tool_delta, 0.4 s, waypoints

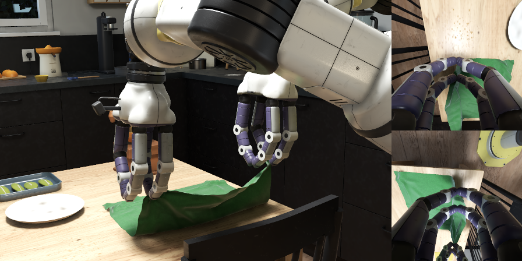R 164 337 1216, -8 99 -7, 60 -1 -80, 0, tips 29 -9 235, 29 12 235, -29 11 235, -29 -8 235. L -131 355 1037, -9 99 -6, -48 1 88, 0, tips 29 7 235, 29 -11 236, -29 -12 235, -29 11 235. Camera 1232, 0 21 98, 100 2 0

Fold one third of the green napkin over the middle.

R500500500501500500500t500512495i500482492m500484493r500518492 L501500500499500500500t500475488i500536481m500535482r500467483
